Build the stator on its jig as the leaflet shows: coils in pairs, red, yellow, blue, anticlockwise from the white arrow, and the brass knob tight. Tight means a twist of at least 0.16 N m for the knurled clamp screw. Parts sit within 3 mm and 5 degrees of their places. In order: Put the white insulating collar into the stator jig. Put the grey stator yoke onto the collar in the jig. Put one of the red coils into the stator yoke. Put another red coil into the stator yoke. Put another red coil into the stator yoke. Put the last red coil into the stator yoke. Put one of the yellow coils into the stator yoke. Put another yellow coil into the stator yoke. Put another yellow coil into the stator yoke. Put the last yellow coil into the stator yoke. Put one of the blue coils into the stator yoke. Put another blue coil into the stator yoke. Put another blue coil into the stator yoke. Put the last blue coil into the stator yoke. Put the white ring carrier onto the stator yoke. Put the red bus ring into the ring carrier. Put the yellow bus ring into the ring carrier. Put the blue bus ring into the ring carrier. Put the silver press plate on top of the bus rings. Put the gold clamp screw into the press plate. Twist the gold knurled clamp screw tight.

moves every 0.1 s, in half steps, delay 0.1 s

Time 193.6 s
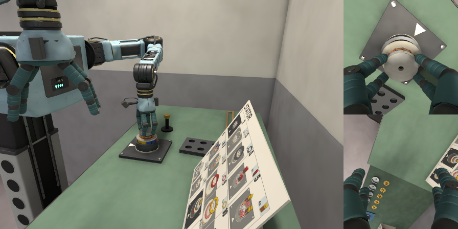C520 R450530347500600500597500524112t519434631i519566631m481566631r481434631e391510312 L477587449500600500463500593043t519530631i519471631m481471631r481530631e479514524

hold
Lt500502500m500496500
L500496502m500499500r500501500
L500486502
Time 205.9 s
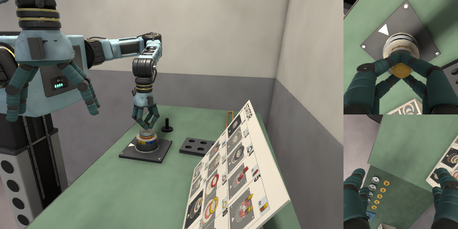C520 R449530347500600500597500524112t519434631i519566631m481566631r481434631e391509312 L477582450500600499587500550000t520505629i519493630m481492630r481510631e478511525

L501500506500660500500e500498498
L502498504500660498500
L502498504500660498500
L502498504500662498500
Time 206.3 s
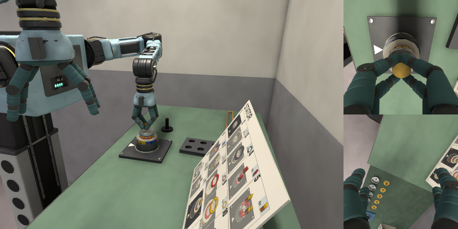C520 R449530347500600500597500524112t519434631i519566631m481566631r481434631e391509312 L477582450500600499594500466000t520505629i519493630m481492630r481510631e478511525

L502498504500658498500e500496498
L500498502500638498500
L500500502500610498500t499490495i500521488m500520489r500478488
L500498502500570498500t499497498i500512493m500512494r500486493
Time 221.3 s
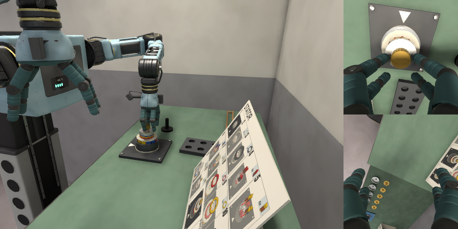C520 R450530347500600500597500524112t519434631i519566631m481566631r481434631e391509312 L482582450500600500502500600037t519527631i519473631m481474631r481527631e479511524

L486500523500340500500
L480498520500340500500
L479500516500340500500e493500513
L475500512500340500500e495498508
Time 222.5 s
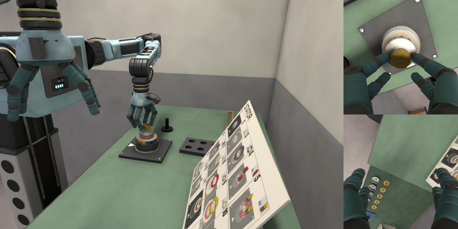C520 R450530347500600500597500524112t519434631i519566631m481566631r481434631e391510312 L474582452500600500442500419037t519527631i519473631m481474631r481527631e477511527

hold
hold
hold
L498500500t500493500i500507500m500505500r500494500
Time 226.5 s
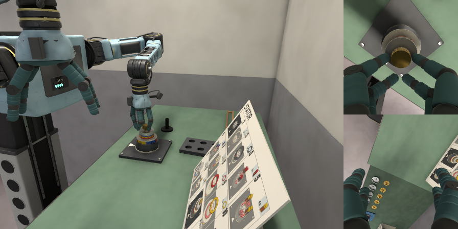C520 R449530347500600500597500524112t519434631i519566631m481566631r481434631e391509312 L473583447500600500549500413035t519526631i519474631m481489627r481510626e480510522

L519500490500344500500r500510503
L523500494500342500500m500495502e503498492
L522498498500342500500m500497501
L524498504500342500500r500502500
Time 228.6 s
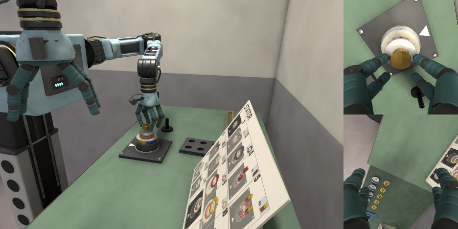C520 R450530347500600500597500524112t519434631i519566631m481566631r481434631e391509312 L480583453500600500425500566037t519527631i519473631m481474631r481526631e477511528

L500500498498522500500t500489500r500488500
L504500496500550500500t500497498i500506498m500505498r500494498
L507502491500588500500t500490495i500518492m500514493r500486493
L507502485500620498500t500481491i500531484m500524486r500476486e510498479
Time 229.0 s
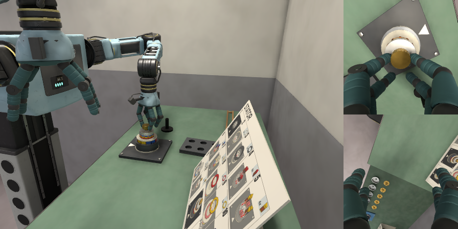C520 R449530347500600500597500524112t519434631i519566631m481566631r481434631e391509312 L481583453500600500432500573027t519521632i519478633m481484631r481516631e477511528

L506500480500640498500t500478490i500535481m500527484r500474484e510492477
L502498478500650498500t500476490i500535481m500520489r500480489
L496498478500654500500
L492498477500656500500i500535481r500483490
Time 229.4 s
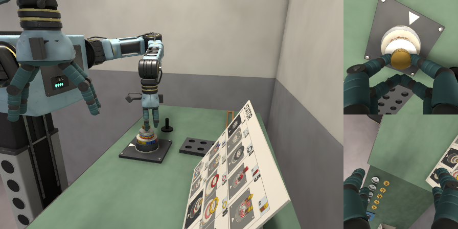C520 R450530347500600500597500524112t519434631i519566631m481566631r481434631e391509312 L482583450500600500494500600024t519520630i519480631m481495625r481505625e479510524

L486498479500656500500r500482490e510498477
L481498482500656500500e510496479
L477498486500656500500e507496485
L477498490500652500500e505498486
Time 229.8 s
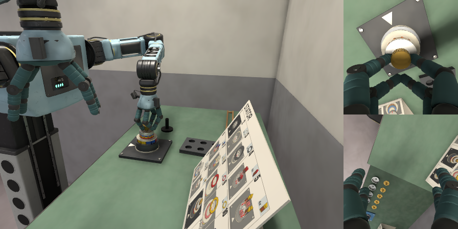C520 R450530347500600500597500524112t519434631i519566631m481566631r481434631e391509312 L480583446500600500571500570024t519520630i519480631m481495626r481505626e480510521

L476498494500632500500e503498490
L480498498500610500500
L484498501500590500500
L486498503500578500500
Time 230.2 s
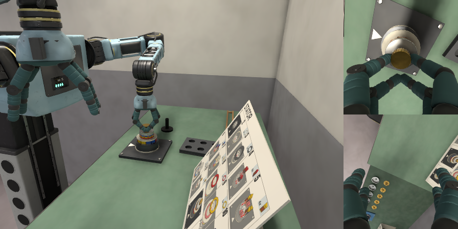C520 R450530347500600500597500524112t519434631i519566631m481566631r481434631e391509312 L477583445500600500600500502024t519520630i519480631m481495626r481505626e481510519

L488498503500564500500
L490498503500552500500
L492498503500536500500
L494498501
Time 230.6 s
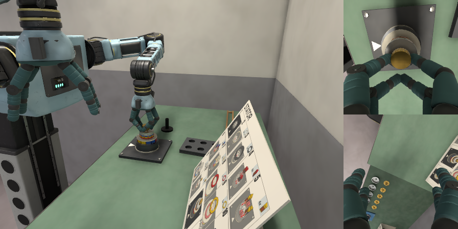C520 R450530347500600500597500524112t519434631i519566631m481566631r481434631e391509312 L476583445500600500594500465024t520520630i519480631m481495626r481505626e481510520

hold
hold
hold
hold
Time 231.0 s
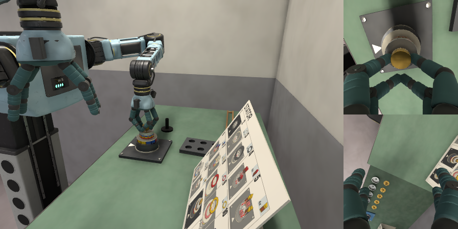C520 R450530347500600500597500524112t519434631i519566631m481566631r481434631e391509312 L475583445500600500590500457024t520520630i519480631m481495626r481505626e481511520

Lt499488496i500519493m500509495r500491495
Lt499500500i500499500m500499500r500499500
L498496502t500502500i500498500m500498500r500502500
Lt500504500i500496500m500496500r500504500
L498498502t500507500i500494500m500488502r500513502
Lt499507500m500485503r500515503
Lt499503501i500497500m500485504r500515504
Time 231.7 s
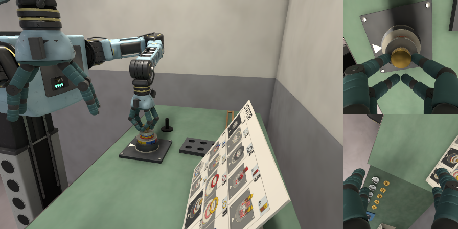C520 R449530347500600500597500524112t519434631i519566631m481566631r481434631e391509312 L475583445500600500590500457033t520525630i519476631m481490627r481510627e481511520

Lt499499501m500489503r500511503
L498496502
L498486502m500496501
L500470504t500505500i500495500m500492501r500508501
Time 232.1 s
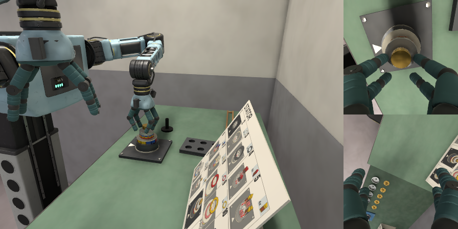C520 R450530347500600500597500524112t519434631i519566631m481566631r481434631e391509312 L475583445500600500590500457039t519528631i519473631m481476630r481524631e481511520

L503444510t500506500i500494500r500507500e491474517
L508422523m500494500e481464531
L522408550e467466557
L534404575500500500500r500502500e451472578
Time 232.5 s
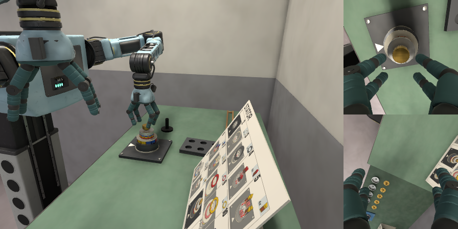C520 R450530347500600500597500524112t519434631i519566631m481566631r481434631e391509312 L476576446500600500590500457048t518532631i519468631m481469631r481531631e479507522

L542408592r500501500
L544418596
L535436579
L525454558
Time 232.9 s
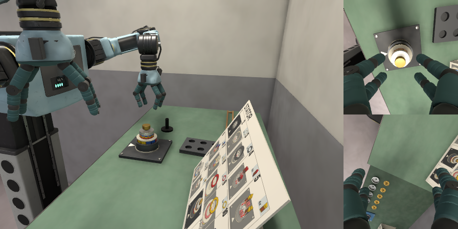C520 R449530347500600500597500524112t519434631i519566631m481566631r481434631e391509312 L482561459500600499590499457049t518533631i519467631m481467631r481533631e471504535

L513472533
L507486517
hold
hold
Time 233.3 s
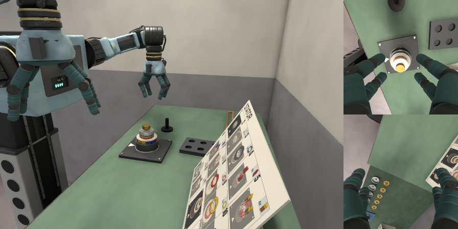C520 R450530347500600500597500524112t519434631i519566631m481566631r481434631e391509312 L485555466500600499590500457049t518533631i519467631m481467631r481533631e467504540

hold
hold
hold
hold
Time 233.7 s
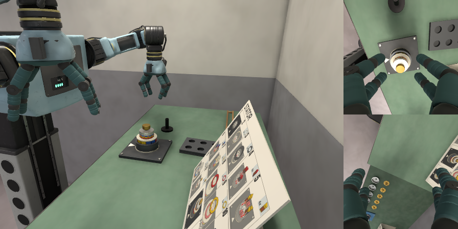C520 R450530347500600500597500524112t519434631i519566631m481566631r481434631e391509312 L485555466500600500590500457049t518533631i519467631m481467631r481533631e467504540

hold
hold
hold
hold
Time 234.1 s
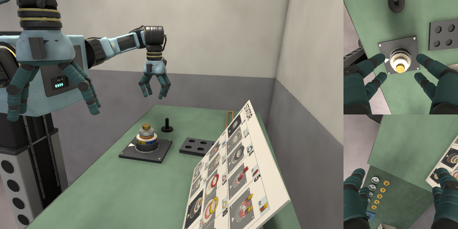C520 R450530347500600500597500524112t519434631i519566631m481566631r481434631e391509312 L485555466500600500590500457049t518533631i519467631m481467631r481533631e467504540

done
